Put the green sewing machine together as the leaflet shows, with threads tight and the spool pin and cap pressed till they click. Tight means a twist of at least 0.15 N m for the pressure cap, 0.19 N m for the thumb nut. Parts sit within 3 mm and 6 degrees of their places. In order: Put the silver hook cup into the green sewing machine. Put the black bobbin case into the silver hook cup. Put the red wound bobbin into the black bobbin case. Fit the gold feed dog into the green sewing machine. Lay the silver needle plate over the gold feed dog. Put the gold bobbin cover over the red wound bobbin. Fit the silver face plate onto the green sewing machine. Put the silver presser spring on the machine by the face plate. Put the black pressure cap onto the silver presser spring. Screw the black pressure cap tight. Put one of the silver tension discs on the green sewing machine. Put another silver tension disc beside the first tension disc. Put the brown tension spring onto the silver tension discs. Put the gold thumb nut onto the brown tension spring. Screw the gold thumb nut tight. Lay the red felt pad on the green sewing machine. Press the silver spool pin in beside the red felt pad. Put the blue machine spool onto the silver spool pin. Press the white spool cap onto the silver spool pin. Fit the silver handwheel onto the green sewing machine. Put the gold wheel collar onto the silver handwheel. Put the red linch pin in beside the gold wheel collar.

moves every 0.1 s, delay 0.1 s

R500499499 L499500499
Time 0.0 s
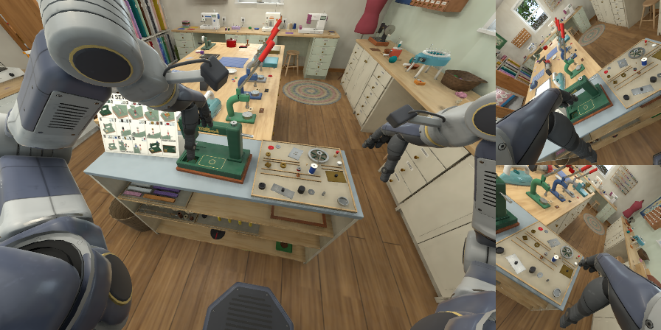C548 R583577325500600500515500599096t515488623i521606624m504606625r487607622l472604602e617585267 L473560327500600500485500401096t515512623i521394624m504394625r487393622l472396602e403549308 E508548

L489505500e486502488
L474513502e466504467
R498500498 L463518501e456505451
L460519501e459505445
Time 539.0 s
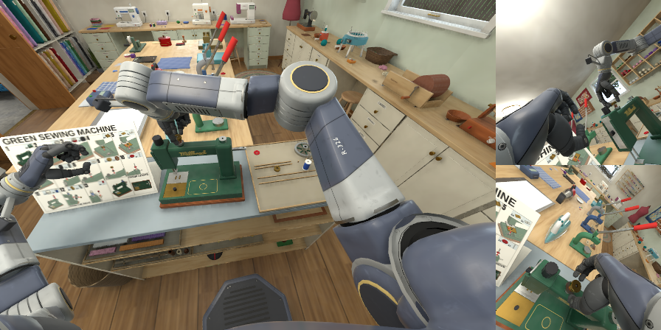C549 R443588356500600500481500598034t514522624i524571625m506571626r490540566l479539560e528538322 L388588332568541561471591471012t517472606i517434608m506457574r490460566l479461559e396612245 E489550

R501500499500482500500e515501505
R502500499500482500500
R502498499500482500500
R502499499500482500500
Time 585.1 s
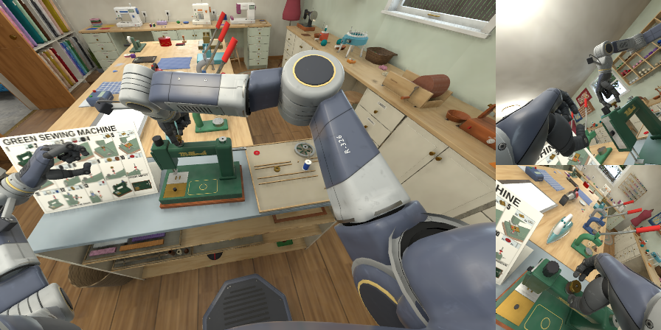C549 R443589356501600501477500597034t515522624i524571625m506572626r490540566l479539559e529533321 L388588332568541561471591471012t517472606i517434608m506457574r490460566l479461559e396613245 E489550

R502500499499483501500e515504506
R502498499499482501500
R501499499500482500500
R501499499500482500500
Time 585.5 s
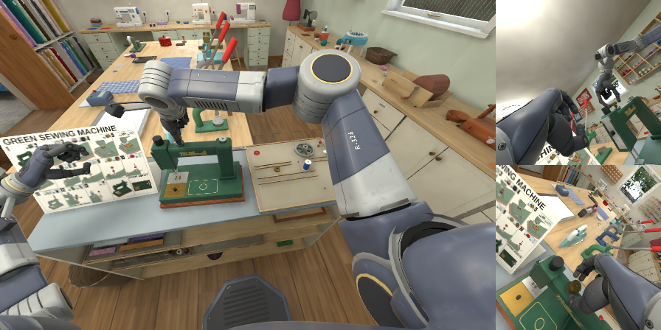C549 R443589356500600500452500587034t515522624i524571625m506572626r490540566l479539559e536535323 L388588332568541561471591471012t517472606i517434608m506457574r490460566l479461559e396613245 E489550

R501499498500482501500
R501500499500482501500
R502500499500482500500e508509503
R502499499500482500500e506509503
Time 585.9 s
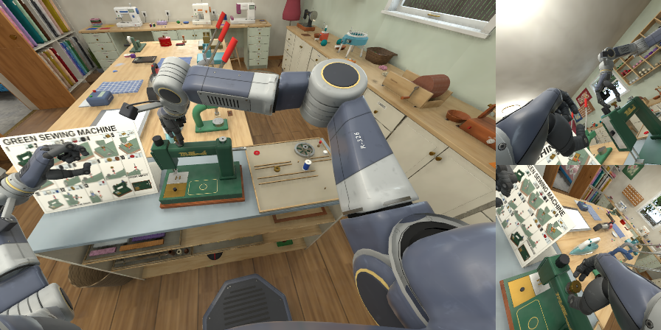C549 R443589356500600500432500573034t515522624i524571625m506572626r490540566l479539559e540539325 L388588332568541561471591471012t517472606i517434608m506457574r490460566l479461559e396613245 E489550

R501498500500482500500e505511504
R501499499500483500500
R502500498500483501500
R501500498500482501500
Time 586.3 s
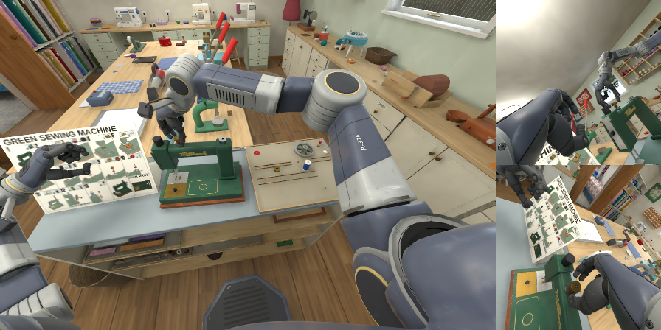C549 R443589356500600500415500552034t515522624i524571625m506572626r490540566l479539559e542543326 L388589332568541561471591471012t517472606i517434608m506457574r490460566l479461559e396613245 E489550

R501500499500482500500
R501500498500482500500
R501500498500482500500
R501500499500482500500
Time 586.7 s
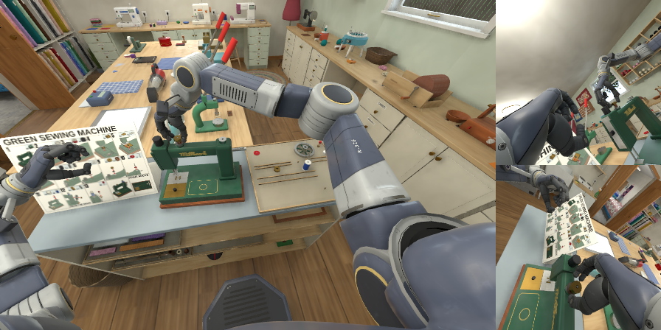C549 R443589356500600500403500524034t515522624i524571625m506572626r490540566l479539559e542551328 L388589332568541561471591471012t517472606i517434608m506457574r490460566l479461559e396613245 E489550

R501499499500482500500e488506499
R502499498500482500500
R502498499501482500500
R502499499500482500500
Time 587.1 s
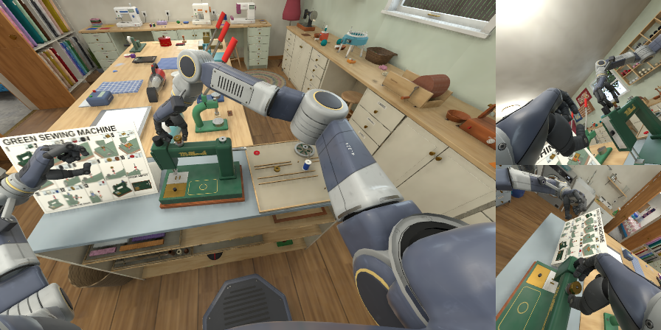C549 R443589356500600500400500497034t515522624i524571625m506572626r490540566l479539559e537553327 L388588332568541561471591471012t517472606i517434608m506457574r490460566l479461559e396613245 E489550

R502499499500482500500
R502500498500482500500
R502500499500484500500
R501499499500488500500
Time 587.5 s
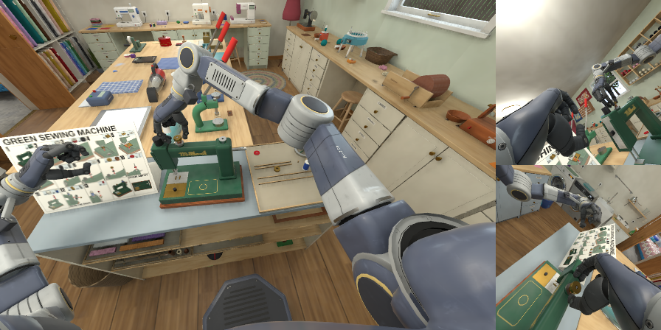C549 R443589356500600500404500473034t515522624i524571625m506572626r490540566l479539559e531554326 L388588332568541561471591471012t517472606i517434608m506457574r490460566l479461559e396613245 E489550

R501498499500492500500
hold
hold
hold
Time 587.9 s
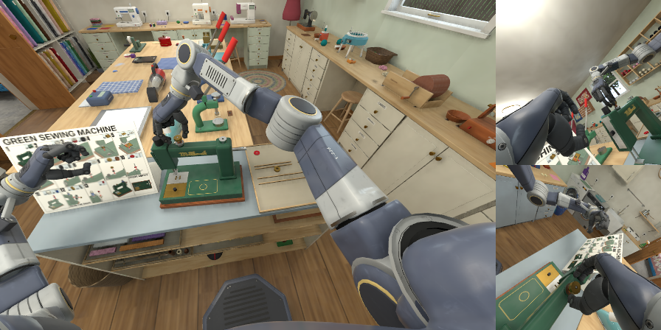C549 R443589356500600499408500461034t515522624i524571625m506572626r490540566l479539559e525553324 L388588332568541561471591471012t517472606i517434608m506457574r490460566l479461559e396613245 E489550

Rt500505500i500495500m500495500
hold
R502500498t500505500m500494500
Rt500501500i500495500m500494500
Rt500499500i500495500m500495500
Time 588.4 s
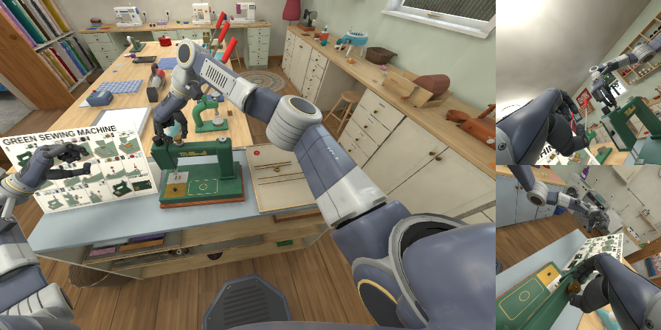C549 R443589356500600500408500461025t515526624i524566625m506566626r490540566l479539559e526553324 L388588332568541561471591471012t517472606i517434608m506457574r490460566l479461559e396613245 E489550

Ri500495500m500494500
Ri500495500m500494500
Ri500495500m500500499
Ri500495500m500501499
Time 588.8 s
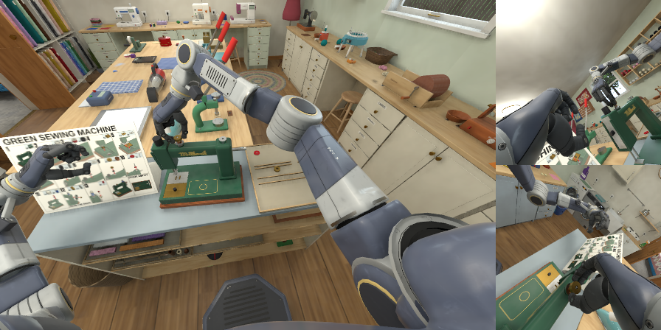C549 R443589356500600500408500461021t514524625i524560626m506561626r490540566l479539559e526553324 L388588332568541561471591471012t517472606i517434608m506457574r490460566l479461559e396613245 E489550

Rt501505499i500498499m500496498
Rt502514497i499495498m500491498r500500498l500500498
Rt502518496i498493497m500489497r500500497
Ri498492497l501500497
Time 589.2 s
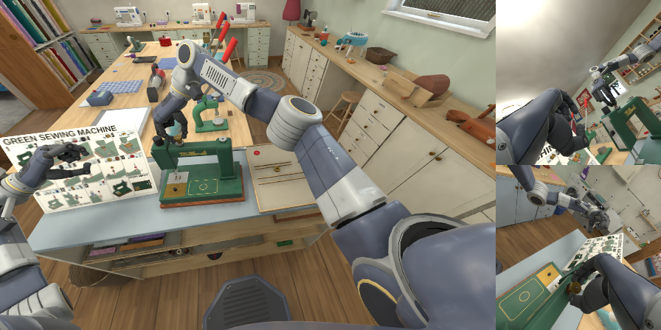C549 R443589356500600500408500461019t515526624i524559625m506561626r490540566l479539559e526553324 L388588332568541561471591471012t517472606i517434608m506457574r490460566l479461559e396613245 E489550

Rm499490496r500500497
Rr500500497l501500497
R502499499501502500500
R502499499501506500500r499500497l500500498
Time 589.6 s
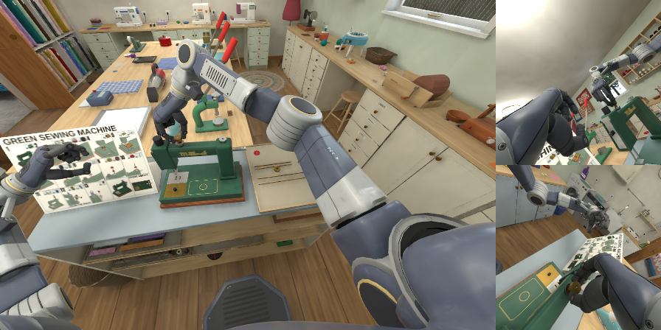C549 R443589356500600500408500461018t515527624i524559625m506560626r491540562l480539556e526553324 L388588332568541561471591471012t517472606i517434608m506457574r490460566l479461559e396613245 E489550

R502499499500511500500l500500498
R502499499500515500500t501517495i499492497m500490495r500501497e517499504
R502499499500517501500t501516495l500501498e519497505
R503499499500518501500t501519495i498491497m500489495r500501498
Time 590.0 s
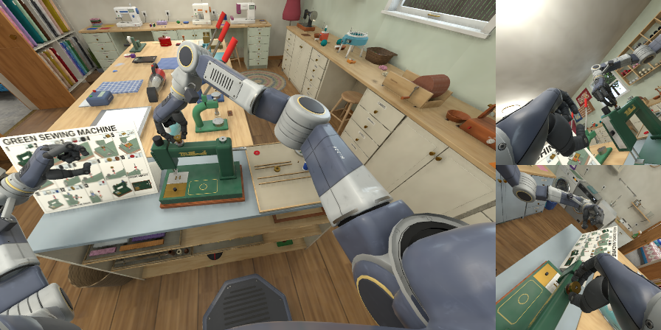C549 R443588356500600500403501475018t515527624i524559625m506560626r490540559l479539553e531553326 L388588332568541561471591471012t517472606i517434608m506457574r490460566l479461559e396613245 E489550

R502499499500518500500t502521494i498490497m499488495r499501499
R502499499500518500500t503523493i498489496m499486494r499501499l500501499
R502499499500518500500i498489496
R501499500500518500500t503522493r500501499l500501499e507490500
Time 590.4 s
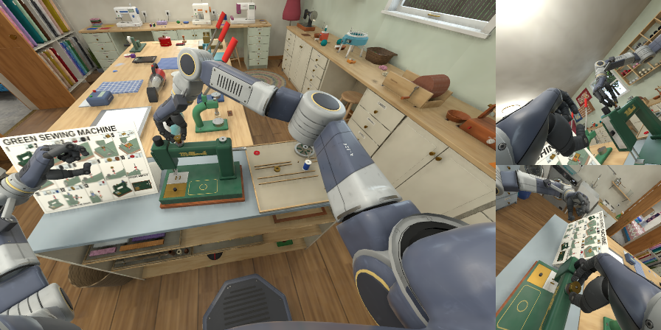C549 R443589356500600500400500502017t514527624i524559625m506560626r490541557l479540552e539552327 L388589332568541561471591471012t517472606i517434608m506457574r490460566l479461559e396613245 E489550

R501499500500518500500r500502499
R501500500500518500500t502519494i498491496m499488494
R501500499500518500500t501516495i498493497m500490495l500501500
R501500499500518500500t501516496
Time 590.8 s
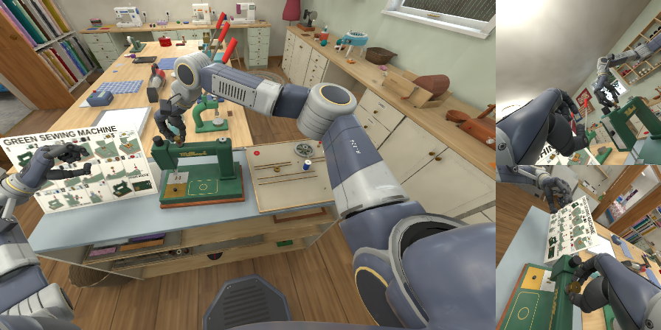C549 R443589356500600500404500529017t515527624i524558625m506559626r490543556l478541551e542548327 L388589332568541561471591471012t517472606i517434608m506457574r490460566l479461559e396613245 E489550

R501500499500518500500i498493498e499486497
R502499499500518500500e497485496
R502499499500518500500e495487496
R502500499500518500500e493489496
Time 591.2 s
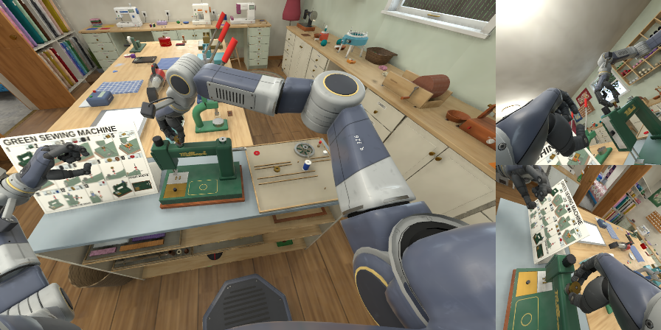C549 R443589356500600500418500557018t514526624i524559625m507560625r490543556l478542551e541540326 L388588332568541561471591471012t517472606i517434608m506457574r490460566l479461559e396613245 E489550

R502500499500518500500t502518495
R502499498501518500500t502517496
R502500498500519500500t502519494i498492497m499489495
R502500498500518500500t502518495
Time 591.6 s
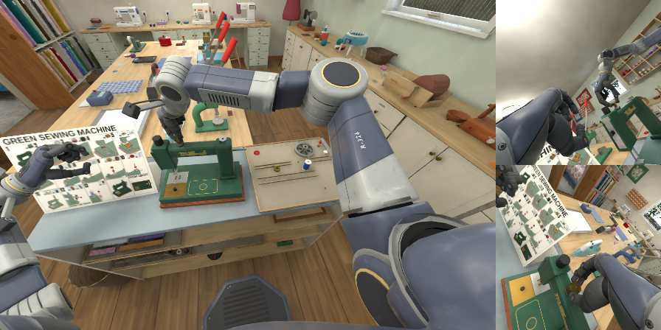C549 R443589356500600500433500575018t515526624i524559625m507560625r490543556l478542551e539537324 L388588332568541561471591471012t517472606i517434608m506457574r490460566l479461559e396613245 E489550

R502499498500518500500t503520494i498491497m499488495e486492494
R502499498500518500500t503522493i498490496m498487494e485492493
R502499498500518500500t503523493i498489496m498486494
R502499498500518500500
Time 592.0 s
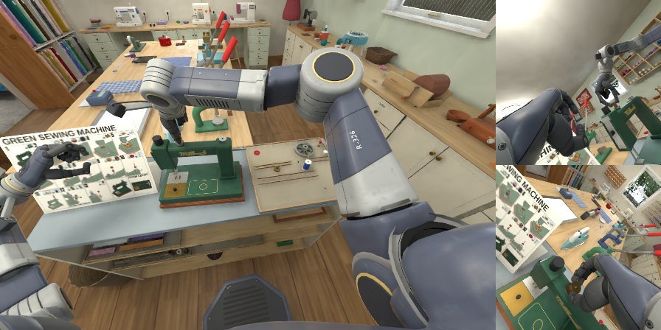C549 R443588356500600500460500592017t515527624i524559625m506560626r490543556l478542551e532532321 L388588332568541561471591471012t517472606i517434608m506457574r490460566l479461559e396612245 E489550

R502499499500518500500t502520494i498490496m500487494
R502500499500518500500t502522493i498489496
R502500498500518500500t501519495i498490497m501488495
R502500498500518500500t501515496i499492498m500490496e480500492
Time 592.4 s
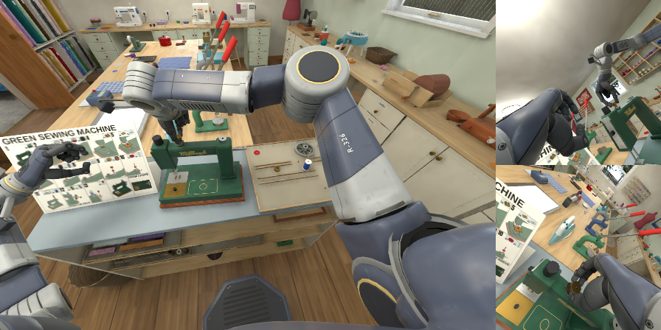C549 R443588356500600500483500599017t515527624i524559625m505559625r490543556l478542551e527532320 L388588332568541561471591471012t517472606i517434608m506457574r490460566l479461559e396612245 E489550

R502500499500518500500t501517495i498491497m500489495
R501500498500518500500t501520494i498490496m499487494
R501500498500518500500t501523493i498489496
R502500498500517500500m499486493
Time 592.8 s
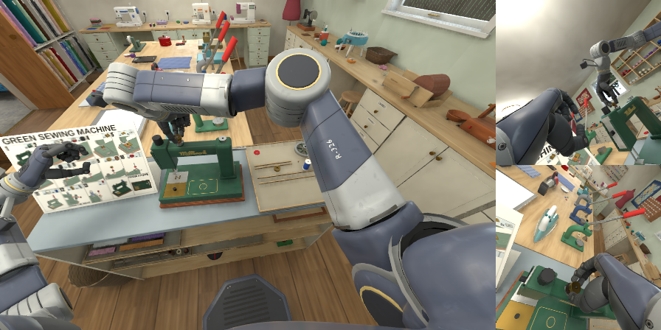C549 R443588357500600500514500599017t515527624i524559625m506560626r490543556l478542551e517533316 L388588332568541561471591471012t517472606i517434608m506457574r490460566l479461559e396612245 E489550

R502500498500517500500
R502500499500518499500t502522493
R501500499500518500500
R501500499500518500500
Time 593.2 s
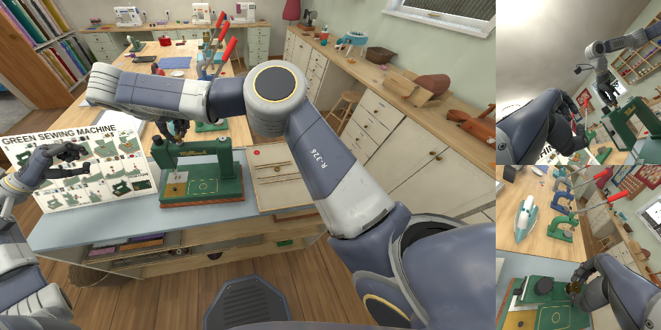C549 R443588357500600500540500592017t514527624i524558625m506559626r490543556l478542551e508537312 L388588332568541561471591471012t517472606i517434608m506457574r490460566l479461559e396612245 E489550

R501500499500516500500
R501500498500512500500
R501500498500507500500
R501500498500503500500
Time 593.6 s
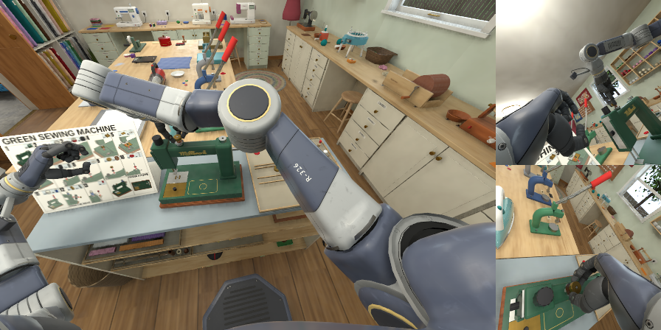C549 R443588357500600500558500582017t514527624i524558625m506559626r490543556l478542551e502540308 L388588332568541561471591471012t517472606i517434608m506457574r490460566l479461559e395612245 E489550

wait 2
Rt502517495i498492497m500489495
Rt501506499i499497499m500496499
Rt500499500i500501500m500501500
Rt500498500i500502500m500502500
Rt500497500i500503500m500503500
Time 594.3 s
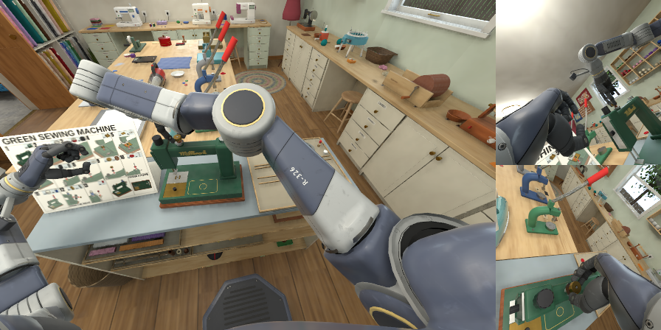C549 R443588357500600500560500580021t514525624i525560626m506562626r490543556l478542551e501540307 L388588332568541561471591471012t517472606i517434608m506457574r490460566l479461559e395612245 E489550

Rt500496500i500504500m500503500
Rt500494500i500512499m500510499r500498503l501498503
Rt501498500i499510500m500511499r500499503l500499503
Ri499506500m500507499r500498506l500499504
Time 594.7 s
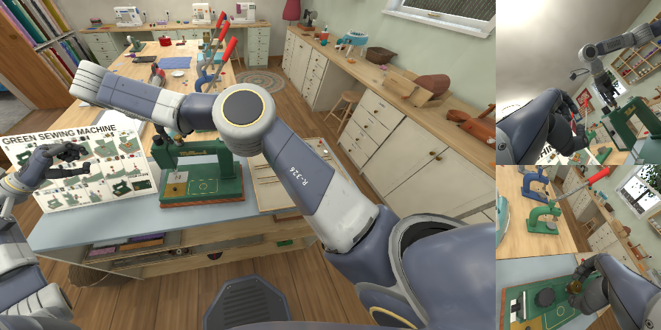C549 R443588356500600500560500580032t514521624i525568625m506568626r490542557l478541552e501541307 L388588332568541561471591471012t517472606i517434608m506457574r490460566l479461559e396612245 E489550

Rm500501500r500499503l500499502
Rl501498504
R502499499500496500500t500501500r500498503e504495502
R502499499500492500500l501499503e510492506
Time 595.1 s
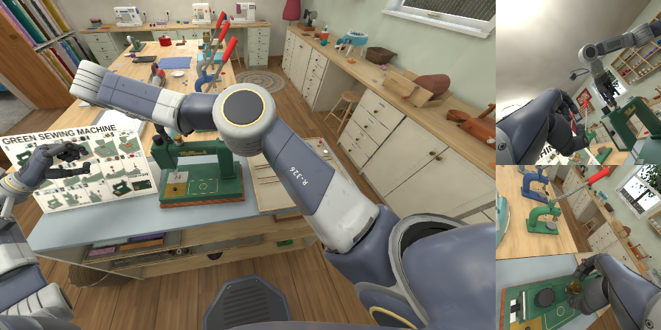C549 R443589356500600500559500581035t515522624i524571625m506572625r490541561l478539556e501541307 L388588332568541561471591471012t517472606i517434608m506457574r490460566l479461559e396613245 E489550

R503498499500487501500r500499503e516491510
R503499499500484501500l500500502e519492511
R503498499500482500500r500501501e519492511
R502498499500482500500r500501501
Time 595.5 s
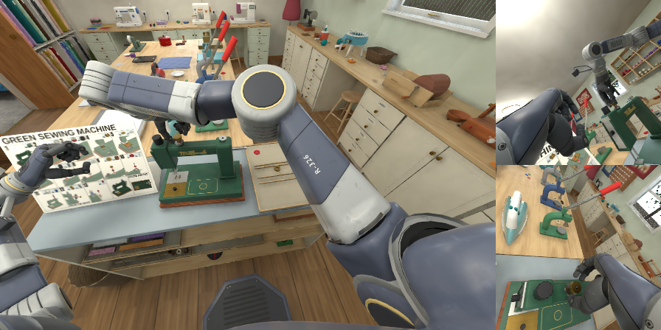C549 R443588357500600500541500591034t515522624i524571625m506572625r490539565l479539559e508536311 L388588332568541561471591471012t517472606i517434608m506457574r490460566l479461559e396612245 E489550

R501499499500482500500
R501500499500482500500r500500501
R501500499500482500500
R501499499500482501500
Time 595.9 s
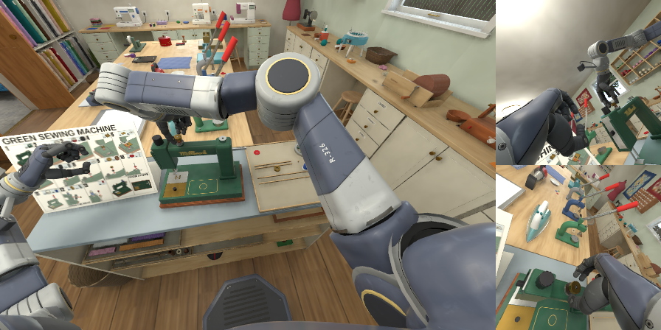C549 R443588357501600500515500599034t515522624i524571625m506572625r490540566l479539560e517533315 L388588332568541561471591471012t517472606i517434608m506457574r490460566l479461559e396612245 E489550

R502499499500482501500e517496507
R502500498500483500500e516496506
R501500498500483500500e515499506
R501499499500482501500
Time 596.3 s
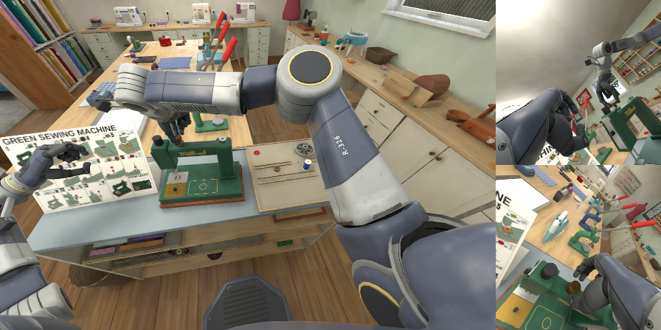C549 R443589356500600500484500599034t515522624i524571625m506572625r490540566l479539560e526532319 L388588332568541561471591471012t517472606i517434608m506457574r490460566l479461559e396613245 E489550

R501499499500482500500
R501499499500482500500
R501499499499482501500
R502500499500482501500
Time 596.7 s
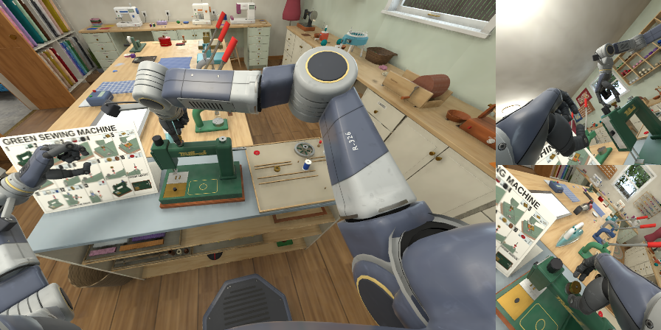C549 R443588356500600500461500592034t515522624i524571625m506572625r490540566l479539560e532533321 L388588332568541561471591471012t517472606i517434608m506457574r490460566l479461559e396613245 E489550

R501500499500482500500e512505504
R501500498500483500500
R502499499500483500500
R502499499500482500500
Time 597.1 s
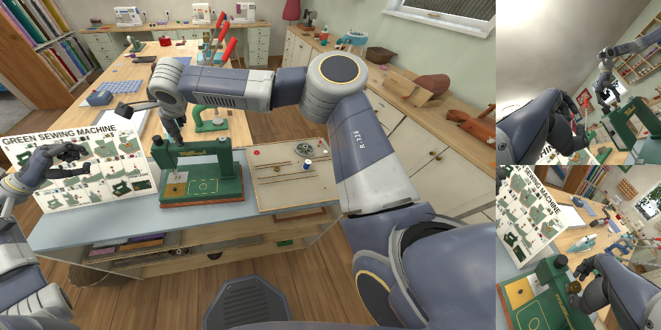C549 R443589356500600500438500578034t515522624i524571625m506572625r490540566l479539560e538535323 L388588332568541561471591471012t517472606i517434608m506457574r490460566l479461559e395612245 E489550

R502499499500482501500
R501499499500482501500
R502500499500482500500e504511504
R501500499500482500500e502511503
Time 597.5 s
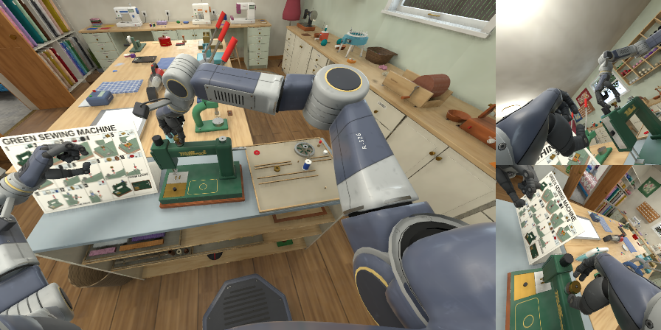C549 R443588356500600500419500558034t515522624i524571625m506572625r490540566l479539560e542540326 L388588332568541561471591471012t517472606i517434608m506457574r490460566l479461559e395612245 E489550

R501500499500482500500e501513503
R502499499500482500500
R502499498500482500500
R502500498500482500500
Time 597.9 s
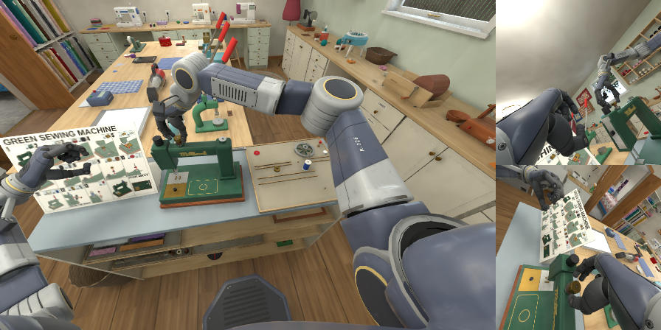C549 R443589356500600500405500530034t515522624i524571625m506572625r490540566l479539560e543547327 L388589332568541561471591471012t517472606i517434608m506457574r490460566l479461559e396613245 E489550

R502500498500482500500
R501500499500482500500
R501499498500482500500
R501499498500482500500
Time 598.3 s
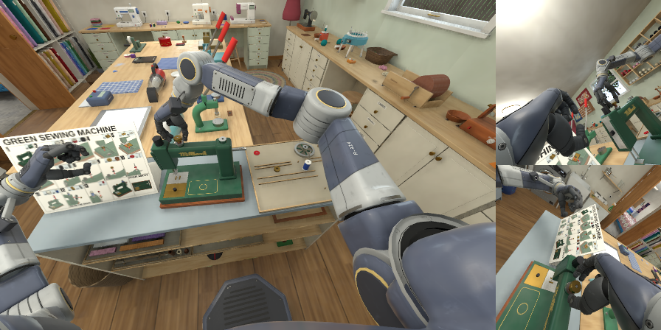C549 R443589356500600500400500503034t515522624i524571625m506572625r490540566l479539560e539552327 L388589332568541561471591471012t517472606i517434608m506457574r490460566l479461559e396613245 E489550

R502499499500482500500
R502499498500482500500
R502499499500482500500e479499495
R502499499500483500500e478497494
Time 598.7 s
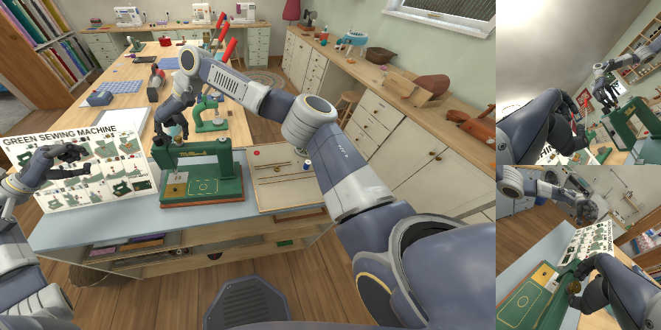C549 R443589356500600500402500479034t515522624i524571625m506572625r490540566l479539560e534554327 L388589332568541561471591471012t517472606i517434608m506457574r490460566l479461559e396613245 E489550

R501499499500486500500
R502499498500490500500
R502499498501495500500
hold
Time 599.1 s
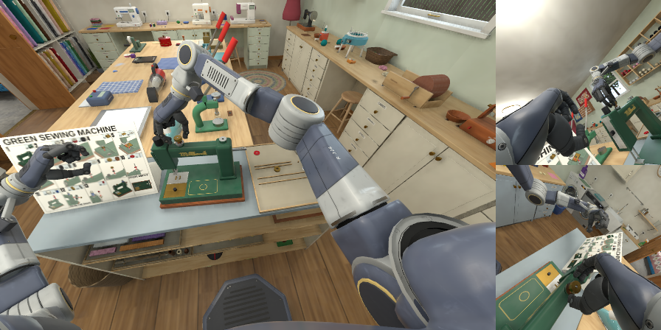C549 R443589356500600500408500461034t515522624i524571625m506572625r490540566l479539560e527553325 L388589332568541561471591471012t517472606i517434608m506457574r490460566l479461559e396613245 E489550

R502499499500500500500
hold
hold
Rt500504500i500496500m501496500
Rt500505500i500495500m501495500
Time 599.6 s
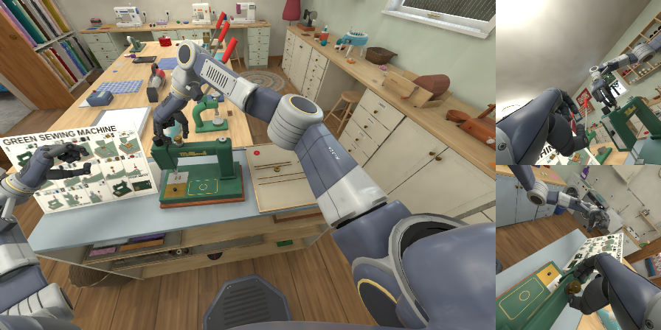C549 R443589356500600500408500461034t515522624i524571625m506572625r490540566l479539560e526553324 L388589332568541561471591471012t517472606i517434608m506457574r490460566l479461559e396613245 E489550

Ri500495500m500495500
Rt500504500i500495500m500495500
Rt500499500i500495500m500495500
Ri500495500m500495500
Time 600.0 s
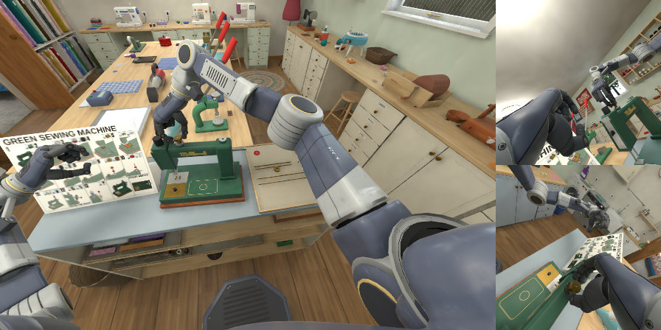C549 R443589356500600500408500461023t515527625i524565626m506565625r490540566l479539560e526553324 L388589332568541561471591471012t517472606i517434608m506457574r490460566l479461559e396613245 E489550

Ri500494500m500495500
Ri500494500m500495500
Rt500505499i500498499m500498499
Rt501515497i499495498m499495497r500501498l500501498
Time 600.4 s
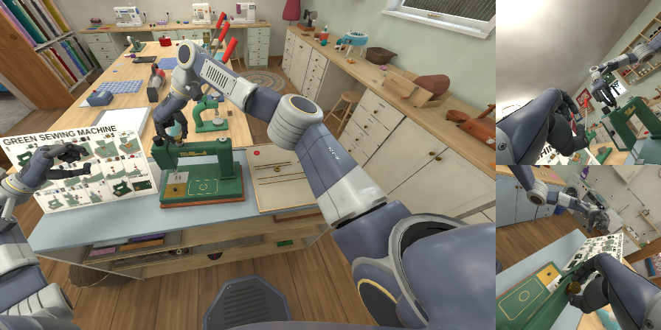C549 R443589356500600500408500461021t515524625i524560626m507561626r490540566l479539560e526553324 L388589332568541561471591471012t517472606i517434608m506457574r490460566l479461559e396613245 E489550

Rt502523493i498492496m499492495r500500497l501500497
Rt502523493i498489496m499490495l501501497
Rt503523493i498487495m500488495r500500497l501501497
Rt503522493r500500497
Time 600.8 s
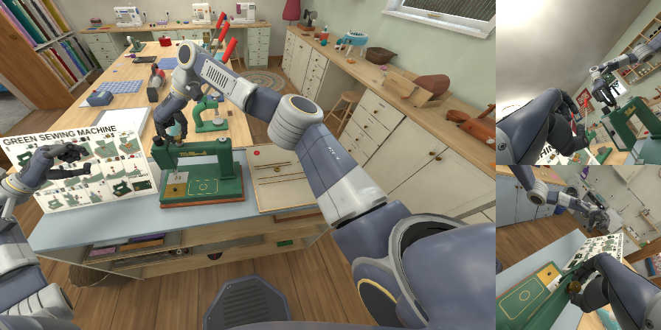C549 R443589356500600500408500461017t515528624i524560625m506561625r490540563l479539557e526553324 L388588332568541561471591471012t517472606i517434608m506457574r490460566l479461559e396613245 E489550

Rl500500498
Ri497488496r500500497l500500498
R502499498500504500500
R502500498500508500500r500501497l500501498
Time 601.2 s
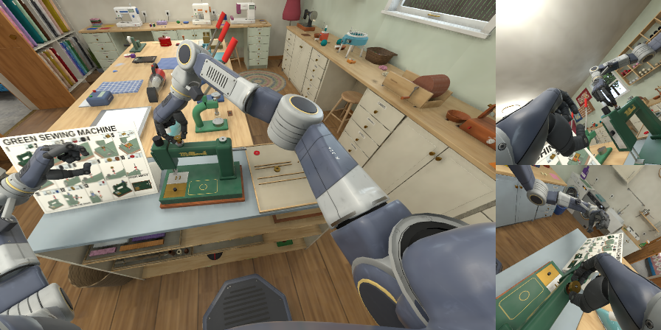C549 R443589356500600500408500461017t515528624i525559625m507561625r490540560l479540554e526553324 L388589332568541561471591471012t517472606i517434608m506457574r490460566l479461559e396613245 E489550

R502500498500513500500
R502499498500516500500
R502499498500517501500r500501498l500501498e519497504
R502499498500518501500
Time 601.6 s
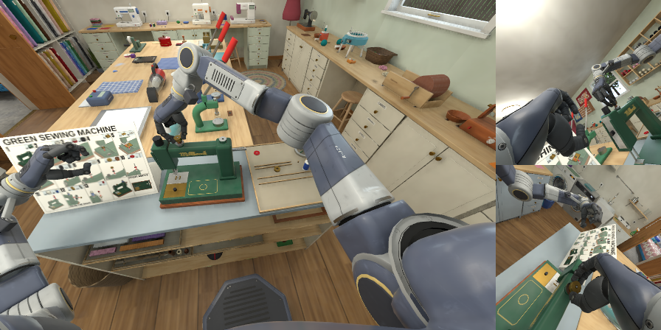C549 R443589356500600500402500478017t514528624i524559625m507561625r490541558l479541552e533554326 L388589332568541561471591471012t517472606i517434608m506457574r490460566l479461559e396613245 E489550

R502499498500518500500
R502500498500518500500r499501499
R502500498500518500500
R502500499500518500500
